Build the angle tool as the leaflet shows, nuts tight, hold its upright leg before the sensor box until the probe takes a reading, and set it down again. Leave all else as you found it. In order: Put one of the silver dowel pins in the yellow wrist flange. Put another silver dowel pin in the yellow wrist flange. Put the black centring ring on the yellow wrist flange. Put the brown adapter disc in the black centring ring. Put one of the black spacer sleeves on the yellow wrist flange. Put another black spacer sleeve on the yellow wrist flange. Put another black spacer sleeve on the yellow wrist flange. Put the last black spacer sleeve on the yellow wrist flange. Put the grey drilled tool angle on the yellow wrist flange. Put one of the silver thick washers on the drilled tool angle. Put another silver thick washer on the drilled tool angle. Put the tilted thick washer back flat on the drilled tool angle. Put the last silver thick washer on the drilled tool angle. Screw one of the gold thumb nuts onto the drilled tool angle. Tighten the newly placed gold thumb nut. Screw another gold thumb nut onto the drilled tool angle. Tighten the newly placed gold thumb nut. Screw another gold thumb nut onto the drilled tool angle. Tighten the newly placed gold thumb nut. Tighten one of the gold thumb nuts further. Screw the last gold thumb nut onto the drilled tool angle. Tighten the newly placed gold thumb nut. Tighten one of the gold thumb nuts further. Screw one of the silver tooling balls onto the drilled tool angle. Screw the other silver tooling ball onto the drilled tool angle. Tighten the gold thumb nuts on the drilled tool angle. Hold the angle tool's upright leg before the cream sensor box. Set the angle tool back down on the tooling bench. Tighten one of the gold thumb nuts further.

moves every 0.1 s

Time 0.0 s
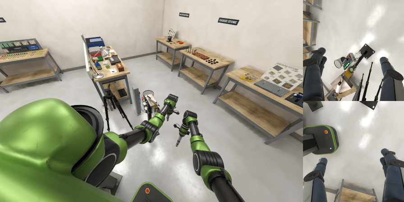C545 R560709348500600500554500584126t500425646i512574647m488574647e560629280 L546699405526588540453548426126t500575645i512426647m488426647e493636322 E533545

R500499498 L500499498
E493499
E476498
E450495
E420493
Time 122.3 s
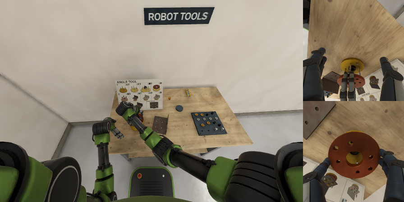C551 R467690351500600499428499431111t500437646i512565647m488566646e516642280 L433688329522597513449500586126t500575645i512426647m488426647e448657226 E500552

R500502499
hold
R501499499
hold
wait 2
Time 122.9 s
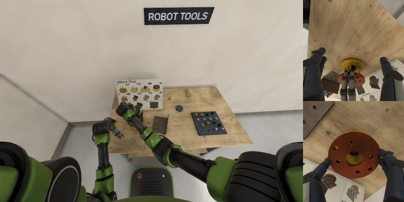C551 R467691351500600499428499431111t500437646i512565647m488566646e516642280 L433688329522597513449500586126t500575645i512426647m488426647e448657226 E500552

hold
hold
hold
R502498499
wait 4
R500499499500501500500
hold
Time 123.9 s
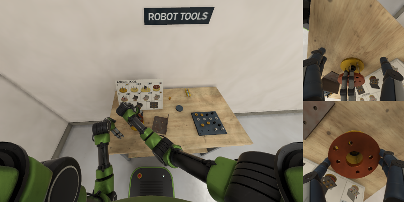C551 R467691351500600499428499431111t500437646i512565647m488566646e516643280 L433688329522597513449500586126t500575645i512426647m488426647e448657226 E500552

R500500499499501499500
R500500499499501499500
R500500499
hold
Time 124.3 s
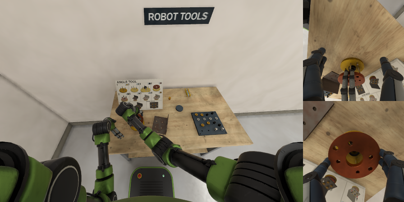C551 R467691351501600498427499432111t500437646i512565647m488566646e516642280 L433688329522597513449500586126t500575645i512426647m488426647e448657226 E500552

R500499498t500541499m500461501
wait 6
R501499500
R501499501
hold
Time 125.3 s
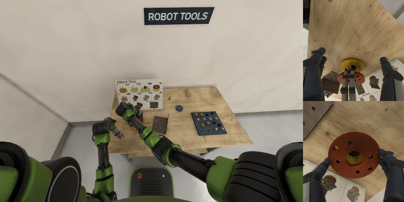C551 R466692351501600498427499432111t500437646i512565647m488565646e515642280 L433688329522597513449500586126t500575645i512426647m488426647e448657226 E500552

R501499501
R501500500
R501501500
R500502499
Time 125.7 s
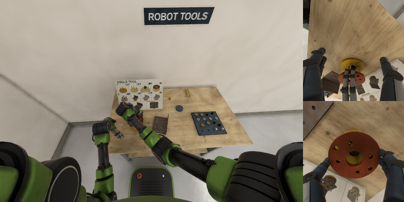C551 R466692351501600498427499432111t500437646i512565647m488565646e515642281 L433688329522597513449500586126t500575645i512426647m488426647e448657226 E500552

R500502499
R501504499
R502505499
hold
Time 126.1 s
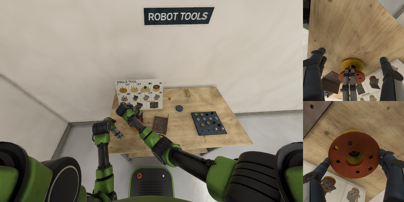C551 R466694351501600498427499432111t500437646i512565647m488566646e515642281 L433688329522597513449500586126t500575645i512426647m488426647e448657226 E500552

hold
hold
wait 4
R501500499
R500502499
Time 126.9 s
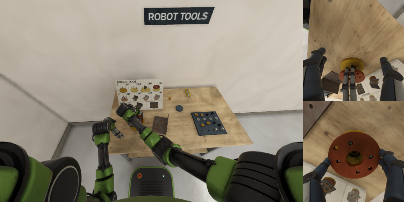C551 R467694351501600498427499432111t500437646i512565647m488566646e516642281 L433688329522597513449500586126t500575645i512426647m488426647e448657226 E500552

R500504498
R500506498
R500507499
R500509499500499500500
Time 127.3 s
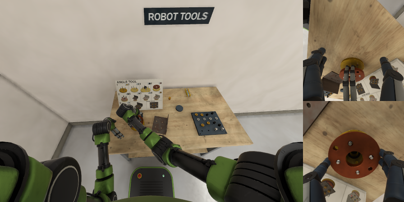C551 R466696351501600498427499432111t500437646i512565647m488566646e515642280 L433688329522597513449500586126t500575645i512426647m488426647e448657226 E500552

R500510500
R501510499
R501509500
R501508499
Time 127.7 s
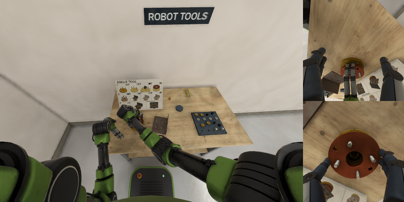C551 R466700351501600498427499431111t500437646i512565647m488566646e515642281 L433688329522597513449500586126t500575645i512426647m488426647e448657226 E500552

R501506499
R500504499
R501503499
R501503499
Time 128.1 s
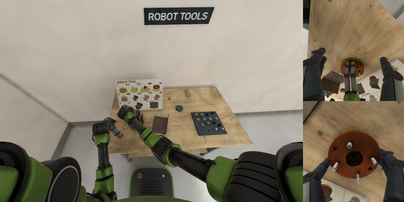C551 R466702351501600498427499431111t500437646i512565647m488566646e515641281 L433688329522597513449500586126t500575645i512426647m488426647e448657226 E500552

R501503499
R501503498
R501502498
R502503498
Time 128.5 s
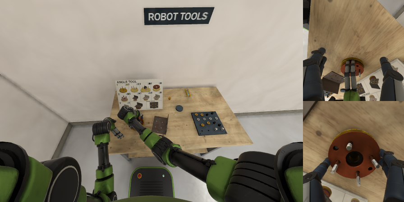C551 R466704351501600498427499431111t500437646i512565647m488565646e515642281 L433688329522597513449500586126t500575645i512426647m488426647e448657226 E500552

R502502499
R502502500
R501502500
hold
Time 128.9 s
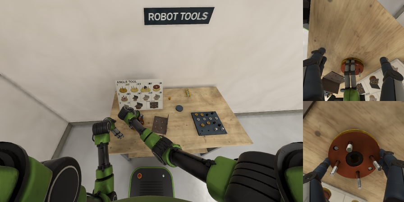C551 R467705351501600498427499431111t500437646i512565647m488566646e515642281 L433688329522597513449500586126t500575645i512426647m488426647e448657226 E500552

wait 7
R501501499
R500502499
R500503499
hold
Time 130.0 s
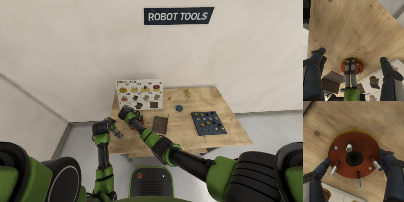C551 R466705351501600498427499431111t500437645i512565647m488565646e515641281 L433688330522597514449500586126t500575645i512426647m488426647e448657226 E500552

hold
R501503499
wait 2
Rt500521502i500483503m500480503
R500502499t500499500i500500501m500500501
R500501499t500499500i500502500m500501500
Rt500498500i500503500m500503500
R501500498t500497500i500503500m500503500
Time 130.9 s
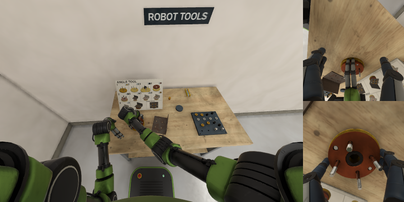C551 R466705351501600497427499431117t500434645i512568647m488568646e515641281 L433688330522597513449500586126t500575645i512426647m488426647e448657226 E500552

Rt500491500i500506500m500507500
R501499498t500491501i500506500m500506500
Rt500493500
Rt500499500i500501500m500500501
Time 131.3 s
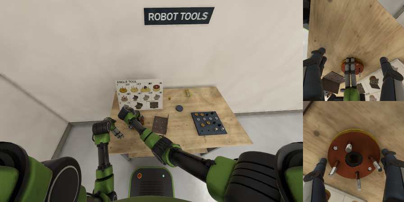C551 R466705351501600498427499431126t500424645i512575646m488576646e515641281 L433688329522597513449500586126t500575645i512426647m488426647e448657226 E500552

Ri500499500
hold
Rm500499500
R501497499
R501492499
R501483499
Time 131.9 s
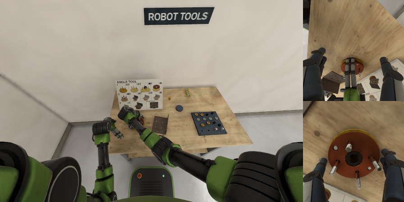C551 R466705351501600498427499431126t500425645i512574646m488574647e515642281 L433688329522597513449500586126t500575645i512426647m488426647e448657226 E500552

R501474499
R500467498
R500464498
R500466498
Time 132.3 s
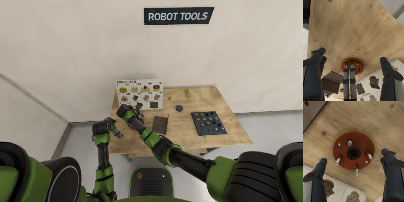C551 R466696351501600498427499431126t500425645i512574646m488574646e515642280 L433688329522597513449500586126t500575645i512426647m488426647e448657226 E500552

R501471499
R501479500
hold
hold
